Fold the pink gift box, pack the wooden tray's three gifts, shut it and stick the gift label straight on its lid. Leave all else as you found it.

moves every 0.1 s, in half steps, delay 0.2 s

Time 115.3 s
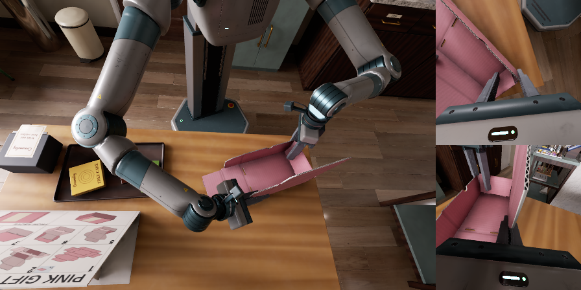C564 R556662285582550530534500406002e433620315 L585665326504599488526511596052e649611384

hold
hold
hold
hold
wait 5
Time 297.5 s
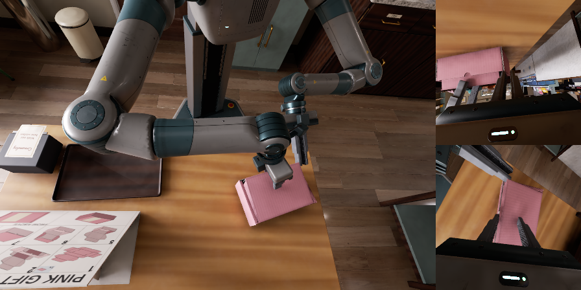C564 R558649295535594495533483407052e450590300 L587651308522548415597501525012e650626396

hold
hold
R500498506507500501500
R499498507511500503500
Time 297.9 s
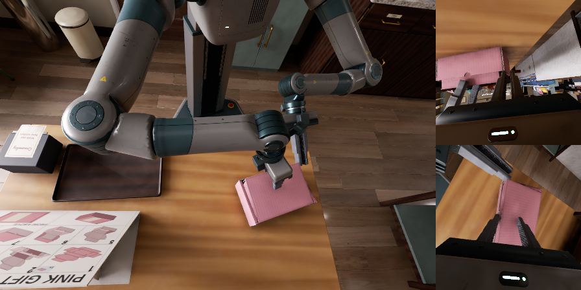C564 R558649295536593491533479408052e449590300 L587651308522548415597501525011e650626396

R499502507517500506500
R499504507518500507500
R500506506518500507500
R500510506518500507500
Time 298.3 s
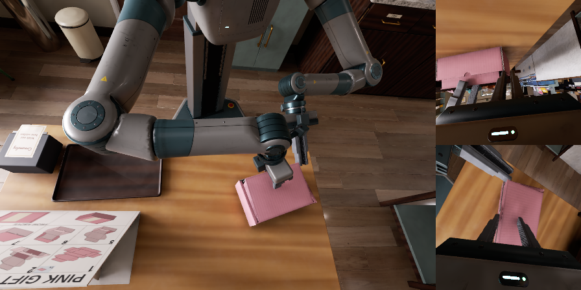C564 R558649295534594496533484407052e450590300 L586651308522548415597501525012e650626396

R500510506518500507500
R500510506517500506500
R500510506516500504500
R499510504511500503500
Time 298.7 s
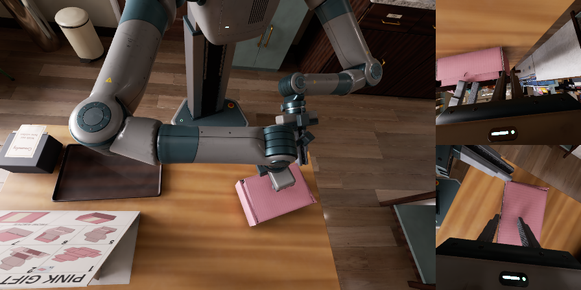C564 R558650296530595507533496406052e453590300 L586651308522548415597501525012e650626396

R499510504
R499510504504500501500
R499510504
R499510504
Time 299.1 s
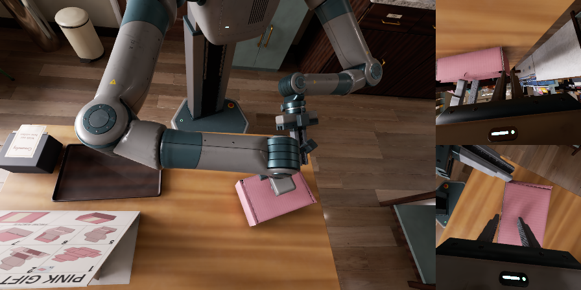C564 R558651296529595513533503406052e455591300 L586651308522548415597501525012e650626396

R500508503501500501500
hold
hold
hold
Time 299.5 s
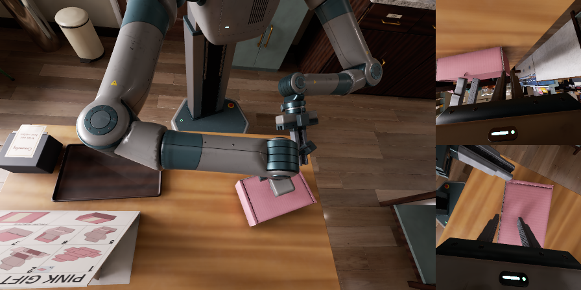C564 R558653296528595514533504406052e455592300 L586651308522548415597501525011e650626396

R499488501 L506482503
R497474503 L511466506503500500500
R499462501 L516454504511498503500
R499458501 L516456504521496507500
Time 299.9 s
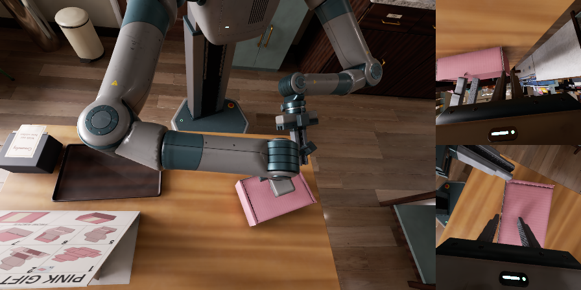C564 R558653296528595514533505406052e455592300 L587651308522548415597501525012e650626396

R494460503 L513460501528494508500e506448466
R490462501 L511464500533494510500
R486462500 L511466497533494510500
R484462499 L510468496533494510500
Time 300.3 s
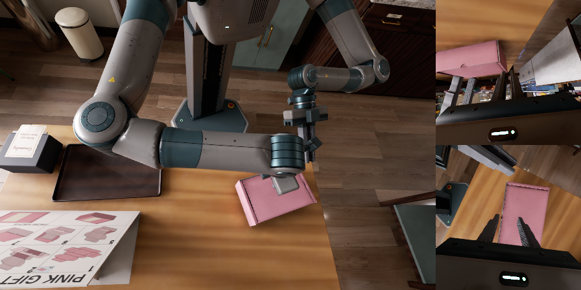C564 R557646296528595515533505406052e455589299 L589644308522557421596501527012e652620393

R480462500 L510470493533494510500
R479462499 L507472490533494510500
R475464497 L506476486533496510500
R472466497 L506480483531496508500
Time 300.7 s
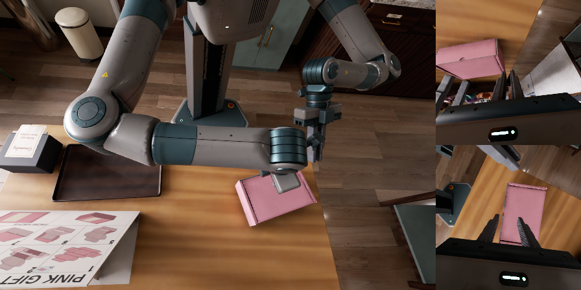C564 R555640296528595515533505406052e453585299 L591639307521572434595501531012e651611387

R479476499 L503486489521496507500
hold
L500496500504500501500
hold
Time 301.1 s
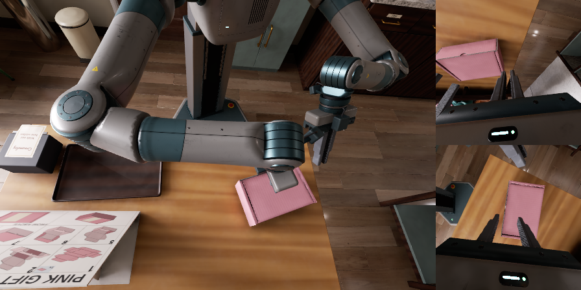C564 R551635295528595515533505406052e449583300 L592635304518584449594500534012e648605381

L501498501500500500500
hold
hold
L506498503e506494503 B499500499
L510498504500498500500 B498499497
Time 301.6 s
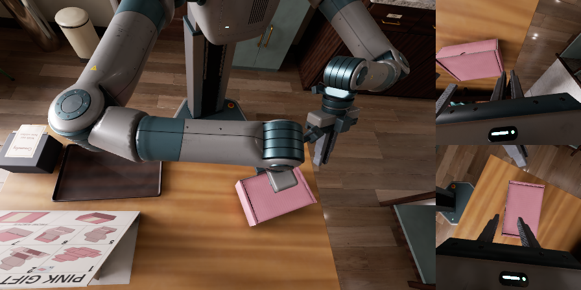C564 R550634295528595515533505406052e449582300 L592635304518585450594500534012e648605380

L517498506 B497499495
L520498506500496500500 B497499493
L528498506500496500500 B496499491
L534498506500494500500 B495498490
